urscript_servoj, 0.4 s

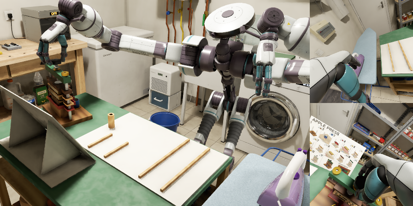R joints 142 74 -74 87 75 -90 27, 743 -608 292, -1 1 -100, 96 -29 -1, 45, tips 21 25 153, 33 91 155, 9 91 154. L joints 152 65 -71 136 91 -112 86, 514 252 286, 0 0 -100, -94 -34 0, 119, tips 21 14 152, 30 -130 154, 6 -130 154. Torso joints 278. Camera 1583 394 684, -78 -44 -44, -50 87 3
servoj([2.4806, 1.2846, -1.2832, 1.5223, 1.3167, -1.5679, 0.4692]) # right
rq_move(158) # right
set_thumb([0.021, 0.025, 0.153]) # right
set_index([0.033, 0.091, 0.155]) # right
set_middle([0.009, 0.091, 0.154]) # right
servoj([2.6605, 1.1327, -1.2314, 2.3731, 1.5952, -1.9483, 1.5008]) # left
rq_move(0) # left
set_thumb([0.021, 0.014, 0.152]) # left
set_index([0.030, -0.130, 0.154]) # left
set_middle([0.006, -0.130, 0.154]) # left
set_torso([0.278])

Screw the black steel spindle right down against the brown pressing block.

servoj([2.4878, 1.2037, -1.3248, 1.5644, 1.0309, -1.8446, 1.0820]) # right
rq_move(155) # right
set_thumb([0.021, 0.024, 0.153]) # right
set_index([0.034, 0.092, 0.155]) # right
set_middle([0.009, 0.092, 0.154]) # right
servoj([2.6558, 1.1329, -1.2354, 2.3777, 1.5911, -1.9451, 1.5044]) # left
set_torso([0.281])
